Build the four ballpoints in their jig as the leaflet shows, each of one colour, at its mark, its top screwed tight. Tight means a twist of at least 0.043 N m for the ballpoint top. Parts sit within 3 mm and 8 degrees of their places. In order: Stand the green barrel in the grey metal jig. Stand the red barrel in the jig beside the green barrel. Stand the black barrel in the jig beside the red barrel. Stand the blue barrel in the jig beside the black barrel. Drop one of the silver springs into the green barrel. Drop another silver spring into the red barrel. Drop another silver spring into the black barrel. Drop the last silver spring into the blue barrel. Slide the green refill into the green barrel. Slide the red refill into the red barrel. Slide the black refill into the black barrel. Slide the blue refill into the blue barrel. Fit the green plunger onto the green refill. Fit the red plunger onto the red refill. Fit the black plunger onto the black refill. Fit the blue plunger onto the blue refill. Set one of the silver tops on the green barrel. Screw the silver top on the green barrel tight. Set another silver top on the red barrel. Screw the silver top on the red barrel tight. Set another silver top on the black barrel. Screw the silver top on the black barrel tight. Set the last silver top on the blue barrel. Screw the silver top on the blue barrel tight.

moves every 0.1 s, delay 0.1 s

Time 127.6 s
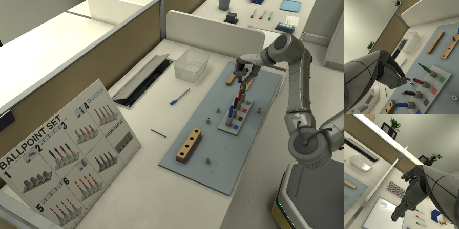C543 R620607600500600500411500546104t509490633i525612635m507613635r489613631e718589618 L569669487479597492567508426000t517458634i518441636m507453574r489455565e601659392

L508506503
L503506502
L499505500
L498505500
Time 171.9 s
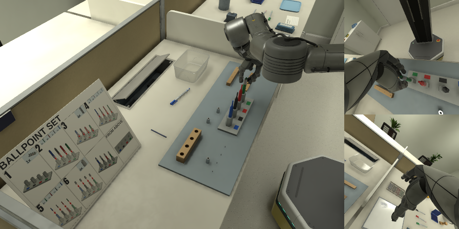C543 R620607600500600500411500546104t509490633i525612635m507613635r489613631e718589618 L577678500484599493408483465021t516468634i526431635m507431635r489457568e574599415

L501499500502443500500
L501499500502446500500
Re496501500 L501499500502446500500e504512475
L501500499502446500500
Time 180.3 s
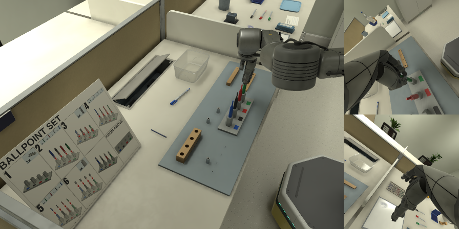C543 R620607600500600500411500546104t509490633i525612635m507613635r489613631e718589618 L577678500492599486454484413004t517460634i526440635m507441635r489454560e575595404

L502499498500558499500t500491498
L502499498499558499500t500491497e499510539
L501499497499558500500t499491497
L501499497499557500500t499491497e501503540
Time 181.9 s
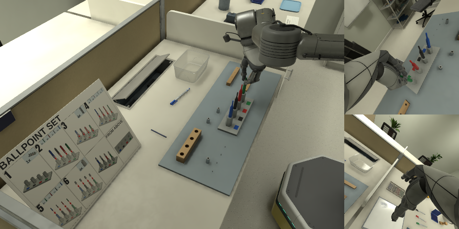C543 R620607600500600500411500546104t509490633i525612635m507613635r489613631e718589618 L578678500492599513447485583003t517461634i526439636m506444634r489454560e575600435

L500499499500501500500i500499500m500498501
Lt500500499i500499500
L501500499500494500500t500503500i500496500m500495501
L501502498500472501500t499508500i500493500m500488501r500502504
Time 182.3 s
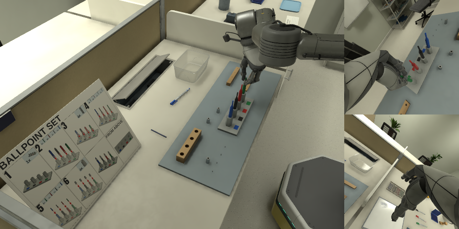C543 R620607600500600500411500546104t509490633i525612635m507613635r489613631e718589618 L578678500492599513448485584006t516462634i527438636m506442634r489454560e575599435

L500503498500450501500t499506500i499494500r500501506e498505485
L499503498500439500500t500502500m500494500r500501506
L500502498500445499500t501495500i499505500m501504500r500501508
L500501498500467499500m501504500
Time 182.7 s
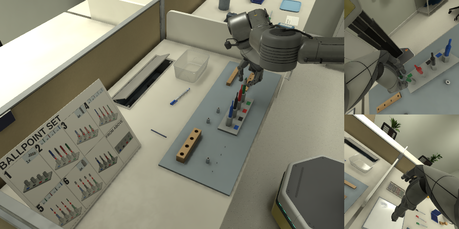C543 R620608600500600500411500546104t509490633i525612635m507613635r489613631e718589618 L577679500485599506410484542022t515469634i526431636m506431635r489455566e575601429

L501500498501488500500t501495500i500506500m500505500
L501499499501497500500t501496500i500506500m500505500
Lt501497500i500506500m500505500
Lt500501500i500506500m500500499
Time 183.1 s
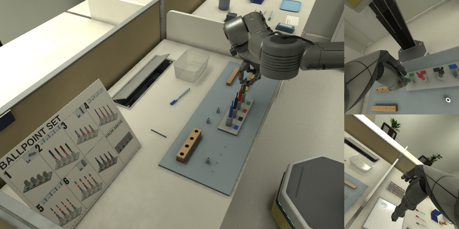C543 R620607600500600500411500546104t509490633i525612635m507613635r489613631e718589618 L577679499485599501402485513009t516463634i525438636m507437636r489456572e574602424

Lt500497499i500502499m500502499r500500499
Lt501491497i499503498m499504498r500500498
Lt501487496i499504498m499507498r500500497
Lt501486496i499505498m499508497r500500497
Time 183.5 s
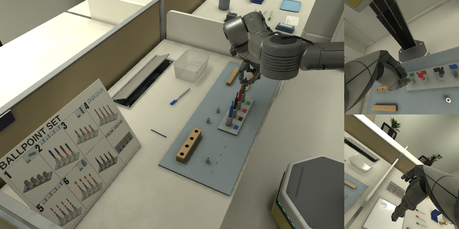C543 R620607600500600500411500546104t509490633i525612635m507613635r489613631e718589618 L577680499485599501402485513005t517462634i525443635m507437635r489456571e574602424

Lt501483494i499506497m500511495r500500497
L500499499500499500500t501484494m500512494r500500497
Lt501483494m500514494r500500497
L501499499500502500500t501483494i499502500r500499497
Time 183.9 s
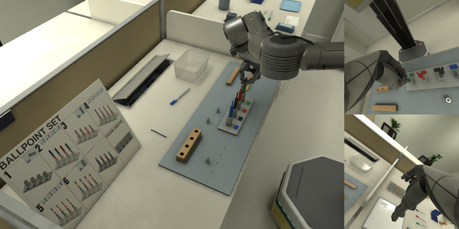C543 R620607600500600500411500546104t509490633i525612635m507613635r489613631e718589618 L577679500485599501402485513000t517459633i525448633m507437636r489456567e574602424

L500500498501516501500t501483494i499501500r500499497e501499510
L499500497501531501500t501483494m498515493r500499497
L498500497501540501500t500483494r500499497
L499500498500542500500t500483494e502498522
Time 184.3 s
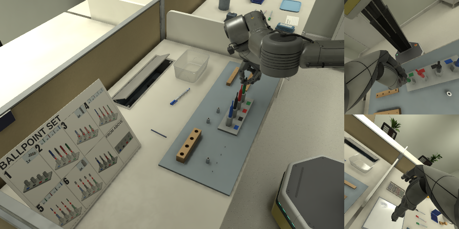C543 R620607600500600500411500546104t509490633i525612635m507613635r489613631e719588618 L577679499485599505407484533000t517459634i524447633m507437636r489455563e574602427

L498500499499542500500t500483493m500513494r500499499
L499500499499542501500t500484493r500499499
L498500498500542501500t500483493
L498500498500539501500t500483494
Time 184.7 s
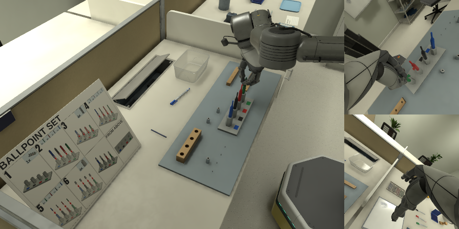C543 R620607600500600500411500546104t509490633i525612635m507613635r489613631e718589618 L577679500492599513441484579001t517459633i524446634m506437636r489454560e575601434

L498500497499525501500t500483494i499505498
L498499497499510502500t500483494
L498499497500502502500t500482493
Lt500482493
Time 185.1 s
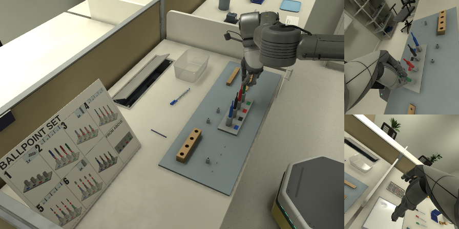C543 R621607600500600500411500546104t509490633i525612635m507613635r489613631e718589618 L577680500497599515474485595003t517460634i525444635m506439636r489453560e576601436

Lt500482493
L500499498500500500500t499482493
Lt499482493
Lt499482493
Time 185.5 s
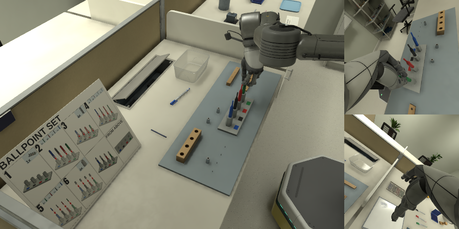C543 R620607600500600500411500546104t509490633i525612635m507613635r489613631e718589618 L577680500497599515475485595003t517460634i526443635m507439636r489453560e576601436

L500499498t499481493
L501499499500500500500t499481493
Lt499481493
Lt499482493
Lt499482493
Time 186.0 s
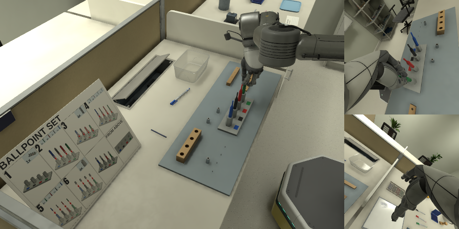C543 R620607600500600500411500546104t509490633i525612635m507613635r489613631e718589618 L577680500498599515475485596003t517460634i526443635m507439636r489453560e576601436

Lt499482494m499511494
Lt499492497i499503499m500505497
Lt500501500i500499500m501500500
L501499498m501499500
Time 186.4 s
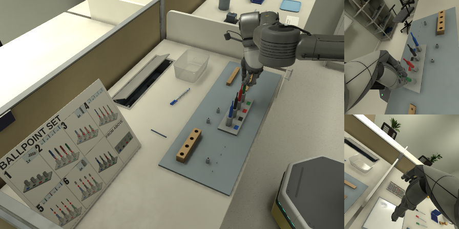C543 R620607600500600500411500546104t509490633i525612635m507613635r489613631e718589618 L577680500498599515475485596004t517461634i526443635m506438636r489453560e576601436

Lm500499500
Lt500500499i500499500m500499500
Lt500501500i500498500m500498500
Lt499505500i500493500m500494500r500501501
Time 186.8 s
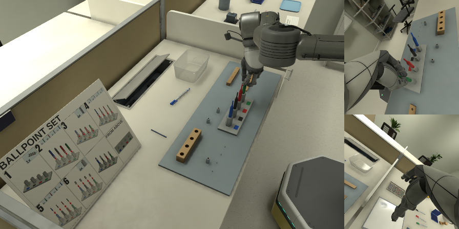C543 R620607600500600500411500546104t509490633i525612635m507613635r489613631e718589618 L577679500498599515475485596007t516462634i526442635m507437636r489453560e576601436

Lt499507500i501488500m500492499r500502505
Lt499505500i500491500m500495499r500503507
Lt500500501i500497501m499500500r500502507
L500495499500499501500t500501500i499498500m500499500r500501506
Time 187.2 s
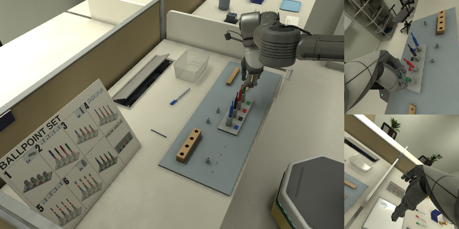C543 R620607600500600500411500546104t509490633i525612635m507613635r489613631e718589618 L577680500498599515475485596022t515469634i526431635m507430635r489456566e576601436

L500488499500499502500t500501500m500499500
L499478499500496501500i500499500m500499500r500500502
Re497502500 L498470498500491500500e499480500
L491470494498479499500e500472501
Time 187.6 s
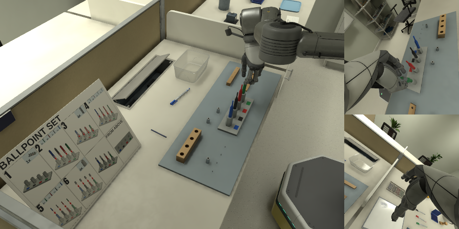C543 R620607600500600500411500546104t509490633i525612635m507613635r489613631e718589618 L577674500496599515471485594024t515469634i526429635m507429635r489457571e575598435

L480475490497465499500e500475496
L470485486496455498500e499492492
L464496483497451496500e498504488
L464508482497451496500e498512488
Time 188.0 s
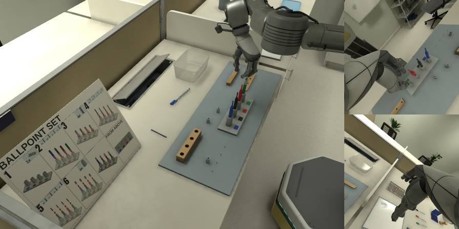C543 R620607600500600500411500546104t509490633i525612635m507613635r489613631e718589618 L568665496492599507428489569024t515469634i526430635m507429635r489457571e575589433

L466515483498451496500e498515487
L471522485499452496500e498521483
Re498500500 L475528486500452496500e499527479
L480534488501452496500e500529475
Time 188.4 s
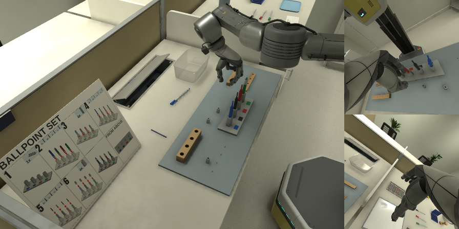C543 R620608600500600500411500546104t509490633i525612635m507613635r489613631e718589618 L554672490496600499400496506024t515469634i526430635m507429635r489457571e574594426

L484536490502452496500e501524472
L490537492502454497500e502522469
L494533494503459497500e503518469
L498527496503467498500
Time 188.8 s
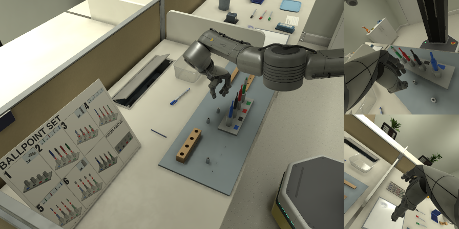C543 R620607600500600500411500546104t509490633i525612635m507613635r489613631e718589618 L548685487502600499414501449024t515469634i526430635m507429635r489457571e574604415

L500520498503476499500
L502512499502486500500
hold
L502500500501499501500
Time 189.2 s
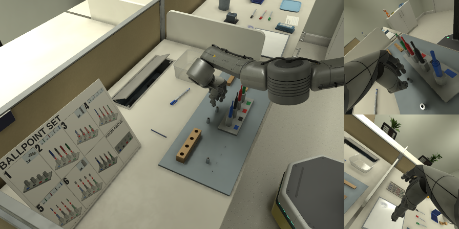C543 R620607600500600500411500546104t509490633i525612635m507613635r489613631e718589618 L548694486505600503439505421024t515469634i526430635m507429635r489457571e576608405

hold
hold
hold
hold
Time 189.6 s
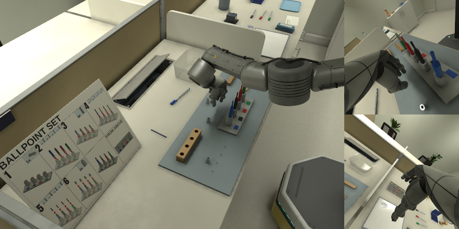C543 R620607600500600500411500546104t509490633i525612635m507613635r489613631e718589618 L548695486504600503439505421024t515469634i526430635m507429635r489457571e576608405

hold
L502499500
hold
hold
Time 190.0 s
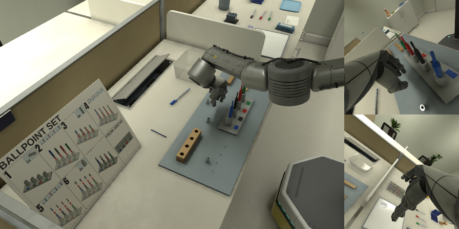C543 R620607600500600500411500546104t509490633i525612635m507613635r489613631e718589618 L548695486504600503439505421024t515469634i526430635m507429635r489457571e576608404

L501498500500501500500
L500491504500507500500
L500482510500515500500
L505476522500525500500e497497543
L514474531500532500500e498497555
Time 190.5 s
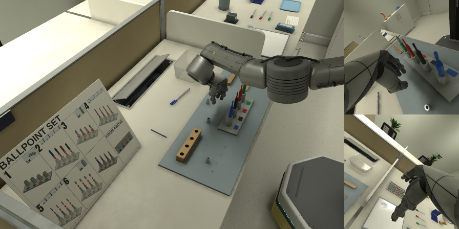C543 R620607600500600500411500546104t509490633i525612635m507613635r489613631e718589618 L548691488504600503431505427024t515469634i526430635m507429635r489457571e575608408

L525478539500537500500e502498563
L533484541500540500500e506500569
L538492541500541500500e512502569
L542498539500541501500e515505568
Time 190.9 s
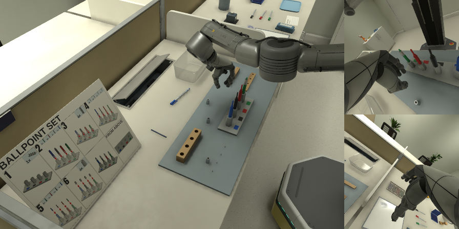C543 R620607600500600500411500546104t509490633i525612635m507613635r489613631e718589618 L554684500505600502408506462024t515469634i526430635m507429635r489457571e575606430

L545505536500541500500e520510566
L545511531500541500500e523512561
L540518522500538500500e524514549
L534522513500533501500e521515537
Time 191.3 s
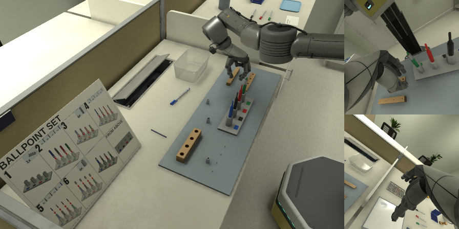C543 R620608600500600500411500546104t509490633i525612635m507613635r489613631e718589618 L573685517506600499404506526024t515469634i526430635m507429635r489457571e582609454

L524522503500524500500e515514524
L515517498500517500500
L506509496500509500500
hold
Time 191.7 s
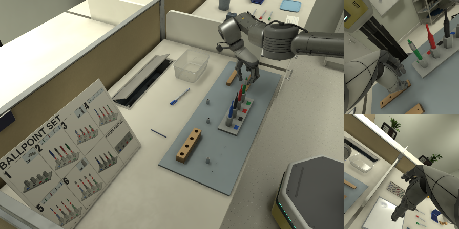C543 R620608600500600500411500546104t509490633i525612635m507613635r489613631e718589618 L583694521505600497420506560024t515469634i526430635m507429635r489457571e587614464

hold
hold
hold
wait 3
L498491497500493500500
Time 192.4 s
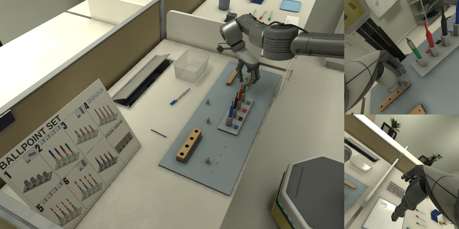C543 R620607600500600500411500546104t509490633i525612635m507613635r489613631e718589618 L584695520505600497422506562024t515469634i526430635m507429635r489457571e588614464

L495483496500485500500
L486477491500475501500
L477476487500469500500
L468479483501464500500e484488465
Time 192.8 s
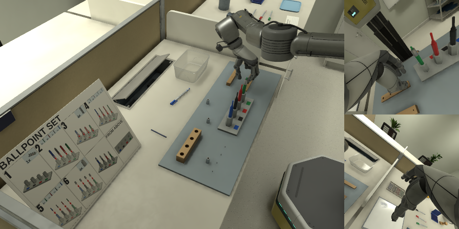C543 R620608600500600500411500546104t509490633i525612635m507613635r489613631e718589618 L580688519504600498409505540024t515469634i526430635m507429635r489457571e584611459

L463484480501461500500e484490464
L460490479500459500500e487494462
L459495479500459499500e491499461
L459499478501460499500e492501463
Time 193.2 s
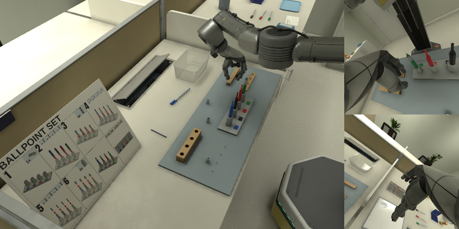C543 R620608600500600500411500546104t509490633i525612635m507613635r489613631e718589618 L564682512505600500401504486024t515469634i526430635m507429635r489457571e578606442

L459503478501460500500e494501463
L460508479501459501500e495503464
L462513480501460501500e497505467
L468519483501464501500e500508471
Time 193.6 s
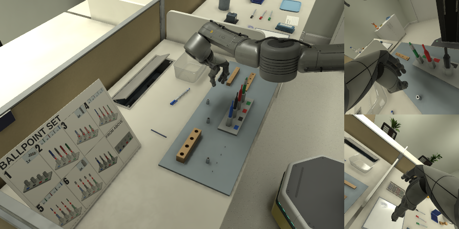C543 R620607600500600500411500546104t509490633i525612635m507613635r489613631e718589618 L550684505504600502420505440024t515469634i526430635m507429635r489457571e575606426

L476522486501468501500e500509477
L486521491500475500500e502506484
L495516495501483500500
L499509498501491501500
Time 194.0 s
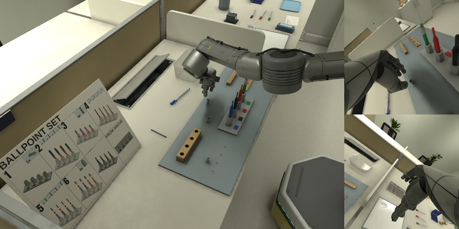C543 R620607600500600500411500546104t509490633i525612635m507613635r489613631e718589618 L539693499503600504457505410024t515469634i526430635m507429635r489457571e575608416

hold
hold
hold
hold
L506509497
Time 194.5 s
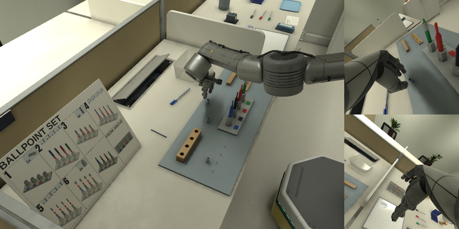C543 R620607600500600500411500546104t509490633i525612635m507613635r489613631e718589618 L538694499502600505461505408024t515469634i526430635m507429635r489457571e575608414

L509519496
L508523496
L503520498t500498500i500502500m500502500
L501512499t501495500i500505500m500505500
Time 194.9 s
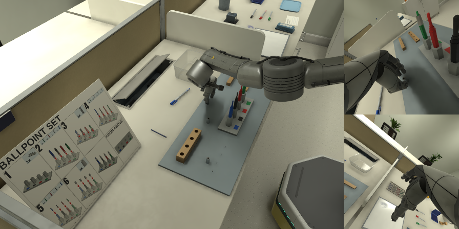C543 R620607600500600500411500546104t509490633i525612635m507613635r489613631e718589618 L541701498502600505461505408024t515469634i526430635m507429635r489457571e575612413

Li500505500
Lt501496500i500505500m500505500
Lt501496500i500505500m500505500
Li500505500m500505500
